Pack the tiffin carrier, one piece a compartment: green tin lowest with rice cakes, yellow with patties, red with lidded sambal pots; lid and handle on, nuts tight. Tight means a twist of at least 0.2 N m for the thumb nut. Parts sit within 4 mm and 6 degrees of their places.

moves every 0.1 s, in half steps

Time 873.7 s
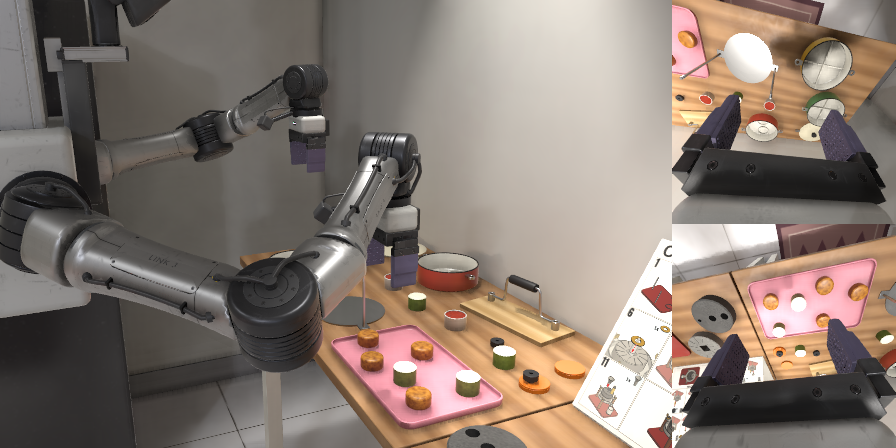C516 R519585476502600501462500593094e481572412 L483562587499600499462500593094e421551626

hold
R500498500 L500498500
R500494500e500494500 L500494500e500494500
R500486500e500486500 L500486500e500486500
R500478500e500478500 L500478500e500478500
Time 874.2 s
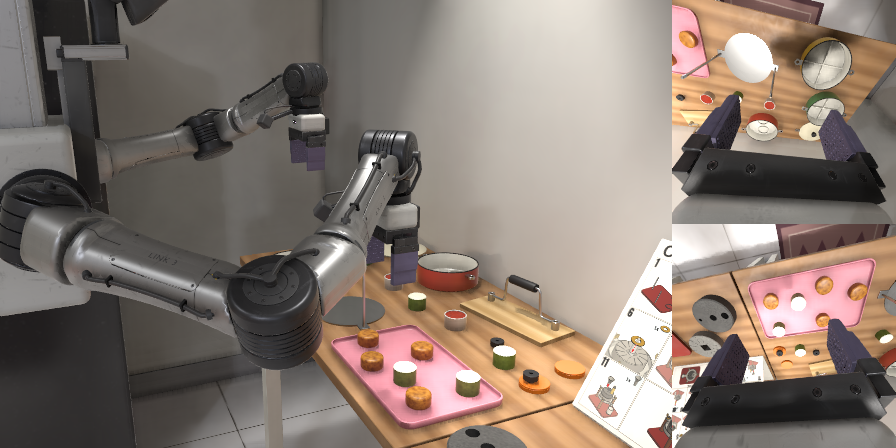C516 R519584476502600501462500593094e481571412 L483561587499600499462500593094e421550626

R500472500e500472500 L500472500e500472500
R500466500e500466500 L500466500e500466500
R500460500e500460500 L500460500e500460500
R500454500e500456500 L500454500e500456500
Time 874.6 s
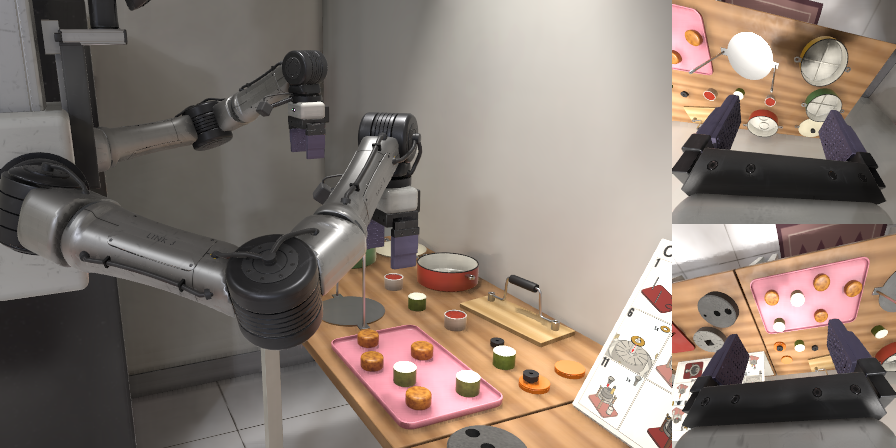C516 R519577476502600501462500593094e481564412 L483554587499600499462500593094e421543626

R500448500e502452502 L500448500e500450498
R500452500e502456502 L500452500e500456498
R500460500e500462502 L500460500e502462498
R500460500e500460500 L500460500e500460500
